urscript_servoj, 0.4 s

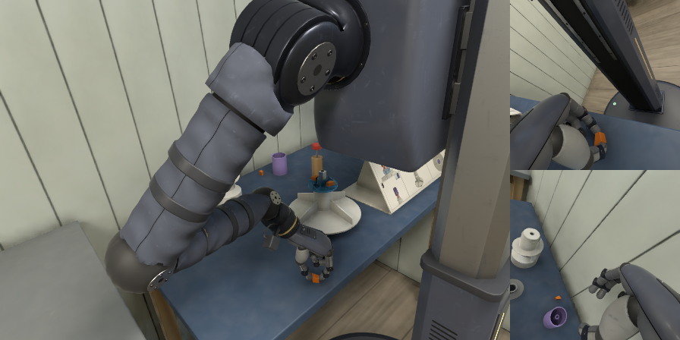R joints 68 58 -63 96 80 -62 -1, 590 -268 323, 0 0 -100, 82 57 0, 45, tips 15 17 124, 24 77 125, 6 77 126, -10 40 66, -21 39 60. L joints 21 42 -82 115 64 -62 -74, 157 81 18, 0 0 -100, 73 68 0, 5, tips 15 -32 124, 16 -60 125, 7 -44 72, -10 -40 64, -21 -39 57. Torso joints 760. Base. Camera -217 512 587, 71 -55 -44, -65 -75 -11
servoj([1.1810, 1.0173, -1.1060, 1.6758, 1.3888, -1.0740, -0.0141]) # right
rq_move(136) # right
set_thumb([0.015, 0.017, 0.124]) # right
set_index([0.024, 0.077, 0.125]) # right
set_middle([0.006, 0.077, 0.126]) # right
set_ring([-0.010, 0.040, 0.066]) # right
set_little([-0.021, 0.039, 0.060]) # right
servoj([0.3746, 0.7284, -1.4358, 1.9996, 1.1094, -1.0782, -1.2829]) # left
rq_move(242) # left
set_thumb([0.015, -0.032, 0.124]) # left
set_index([0.016, -0.060, 0.125]) # left
set_middle([0.007, -0.044, 0.072]) # left
set_ring([-0.010, -0.040, 0.064]) # left
set_little([-0.021, -0.039, 0.057]) # left
set_torso([0.760])
set_base([0.000, 0.000, 0.0000])

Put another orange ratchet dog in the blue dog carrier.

servoj([1.1805, 1.0169, -1.1060, 1.6732, 1.3900, -1.0734, -0.0165]) # right
rq_move(135) # right
set_thumb([0.015, 0.016, 0.124]) # right
servoj([0.4333, 0.7124, -1.4198, 2.0943, 1.1349, -1.1758, -1.2117]) # left
rq_move(255) # left
set_thumb([0.015, -0.035, 0.123]) # left
set_index([0.016, -0.057, 0.123]) # left
set_middle([0.007, -0.044, 0.067]) # left
set_ring([-0.010, -0.041, 0.060]) # left
set_little([-0.021, -0.040, 0.055]) # left
set_base([0.000, 0.000, -0.0002])
